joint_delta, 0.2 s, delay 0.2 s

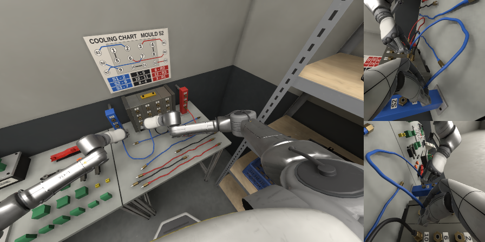R joints 51 36 -78 90 18 -13 -2, 700 20 109, 66 20 -72, -8 98 20, 0, tips 18 41 123, 19 62 124, 7 49 69, -11 46 61. L joints 34 49 -59 102 23 -31 -17, 687 193 82, 65 15 -75, -22 97 0, 0, tips 18 -40 123, 19 -61 124, 7 -48 69, -11 -46 61. Torso joints 873. Base. Camera 133 -25 712, 65 -22 -73, -32 -95 0

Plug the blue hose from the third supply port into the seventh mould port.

Rt501506498i501494498m500500500r500500500 L506499498493506503498500t501494498i501506498m500500499r500500500
